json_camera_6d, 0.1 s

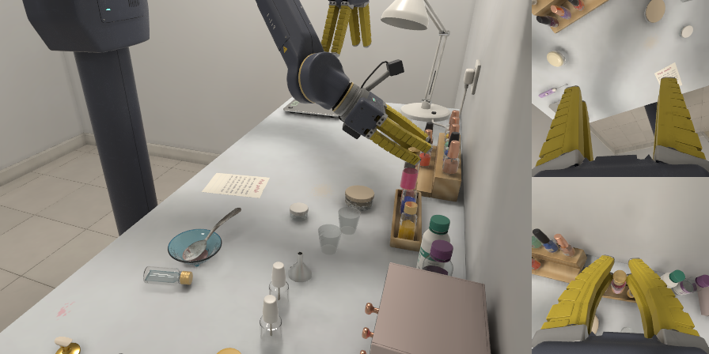R 289 -52 734, 84 54 6, -23 46 -85, 20. L 190 -297 926, 3 88 47, -66 37 -66, 110. Camera 481, -3 -88 -47
{"right": {"position": [0.289, -0.052, 0.734], "rotation": [0.492, -0.701, -0.516, -0.235, 0.463, -0.855], "gripper": 0.020}, "left": {"position": [0.190, -0.297, 0.926], "rotation": [0.754, 0.287, -0.590, -0.656, 0.369, -0.658], "gripper": 0.110}}

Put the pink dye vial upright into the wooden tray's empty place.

{"right": {"position": [0.293, -0.050, 0.733], "rotation": [0.491, -0.700, -0.519, -0.251, 0.456, -0.854], "gripper": 0.010}, "left": {"position": [0.190, -0.297, 0.926], "rotation": [0.754, 0.287, -0.590, -0.656, 0.369, -0.659], "gripper": 0.110}}
